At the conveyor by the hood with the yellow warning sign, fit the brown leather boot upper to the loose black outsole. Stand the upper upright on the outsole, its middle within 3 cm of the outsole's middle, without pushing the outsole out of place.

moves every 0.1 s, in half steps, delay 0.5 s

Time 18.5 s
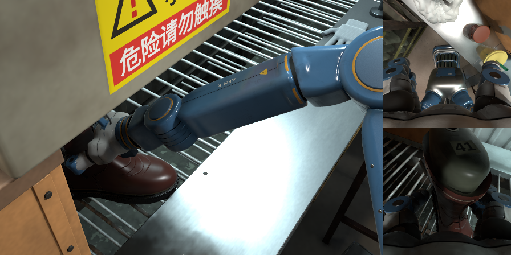C545 R448637370420554527530496595075t500455616i516552618m486553618e556569337 L442589213500600500486500599115t500572616i515429617m485429617e513550186

R580462484500530500500m500496500
R573468486500534500500i500498500
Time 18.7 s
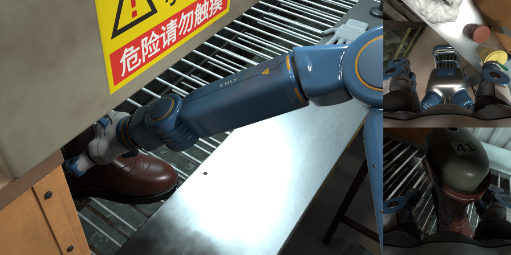C545 R449636370420554527530496595099t500443616i515564617m485565617e557569337 L442589213500600500486500599115t500572616i515429617m485429617e513550186

R565474489499534501500m500499500
R558476491499534501500
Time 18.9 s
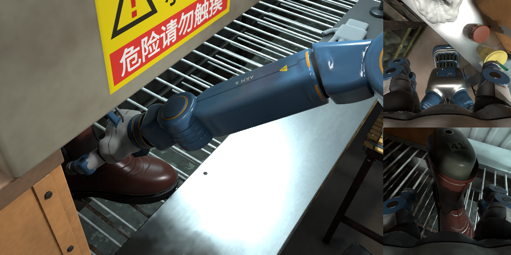C545 R456633368421553530534497594109t500436616i515568617m485568617e562566335 L442589213500600500486500599115t500572616i515429617m485429617e513551186

R554480495500536500500
R548482495500536500500
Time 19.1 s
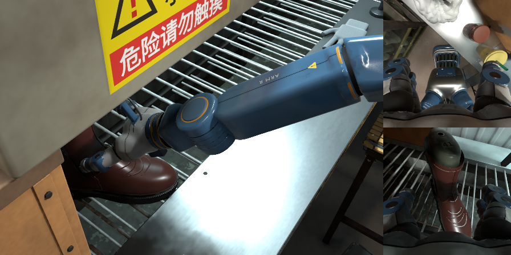C545 R465628366425553538543497590109t500434616i515566617m485566618e569560330 L442589213500600500486500599115t500572616i515429617m485429617e513551186

R538486497500530500500
R530490497500522500500
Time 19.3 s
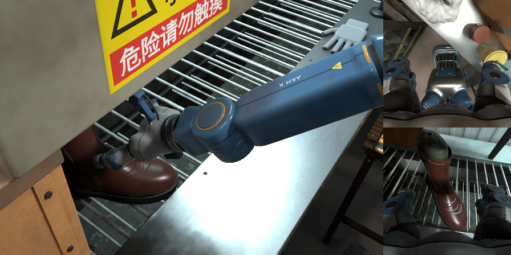C545 R473625365430553547554497584108t500434616i515565617m485564618e573555324 L442588213500600500486500599115t500572616i515429617m485429617e513551186

R517494499500514500500
hold
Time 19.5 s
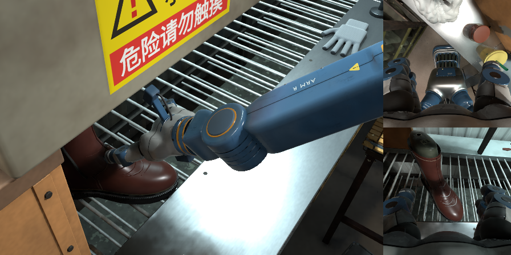C545 R479622364437553556565497576108t500434615i515565617m485564618e575550319 L442589213500600500486500599115t500572616i515429617m485429617e513551186

hold
hold
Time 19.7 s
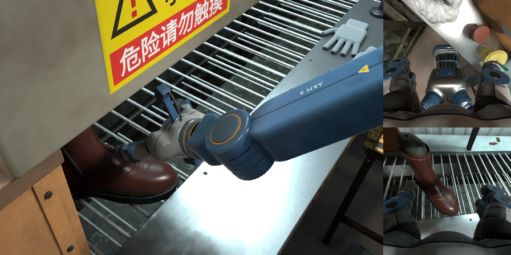C545 R484621363444553564574497567108t500434615i515565617m485564618e575546314 L442589212500600500486500599115t500572616i515429617m485429617e513551186

hold
R499500501
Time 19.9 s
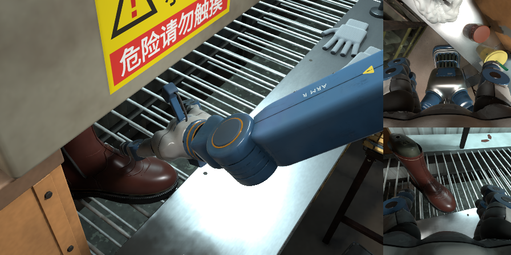C545 R487620363449553567579497562108t500434615i515565617m485564618e575545312 L442589213500600500486500599115t500572616i515429617m485429617e513550186

hold
hold
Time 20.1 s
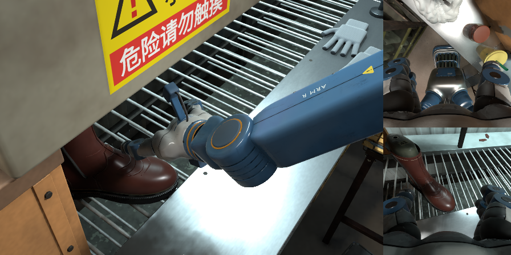C545 R487620363450553568579497561108t500434615i515565617m485564618e575544311 L442589213500600500486500599115t500572616i515429617m485429617e513550186

R501500501
hold
hold
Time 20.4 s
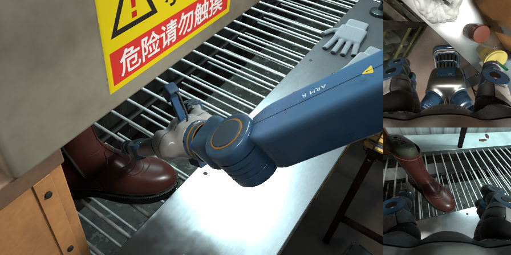C545 R487620363450553568579497561108t500434615i515565617m485564618e575544311 L442589213500600500486500599115t500572616i515429617m485429617e513550186

hold
hold
hold
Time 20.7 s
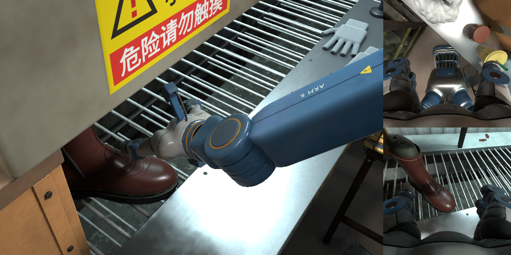C545 R487620363450553568579497561108t500434615i515565617m485564618e574544311 L442589213500600500486500599115t500572616i515429617m485429617e513550186

hold
hold
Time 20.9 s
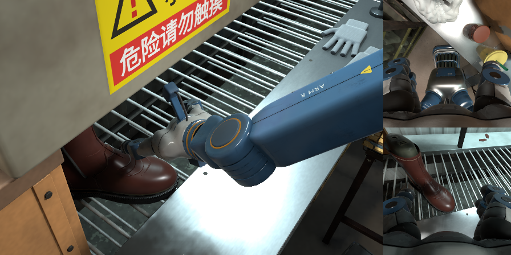C545 R487620363450553568579497561108t500434615i515565617m485564618e574544312 L442589213500600500486500599115t500572616i515429617m485429617e513550186

hold
hold
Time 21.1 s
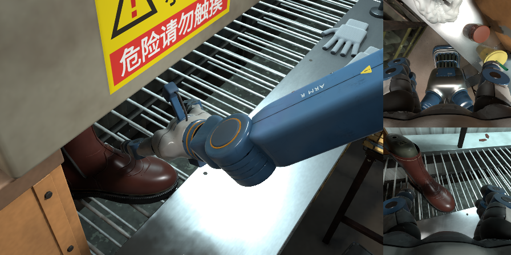C545 R487620363450553568579497561108t500434615i515565617m485564618e574544312 L442589213500600500486500599115t500572616i515429617m485429617e513550186

hold
hold
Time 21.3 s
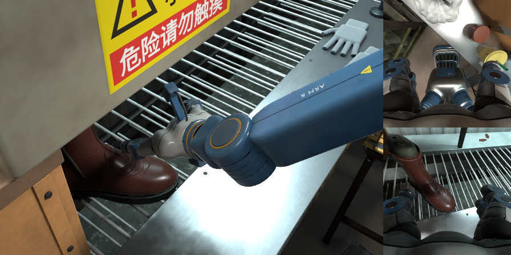C545 R487620363450553568579497561108t500434615i515565617m485564618e574544312 L442589213500600500486500599115t500572616i515429617m485429617e513550186

hold
hold
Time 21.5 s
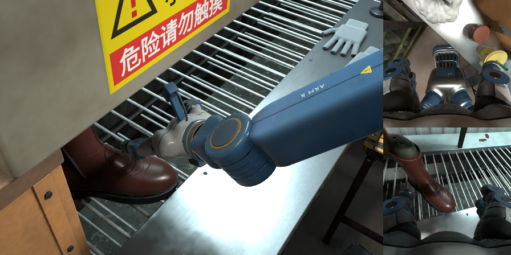C545 R487620363450553568579497561108t500434615i515565617m485564618e574544312 L442589213500600500486500599115t500572616i515429617m485429617e513550186

done
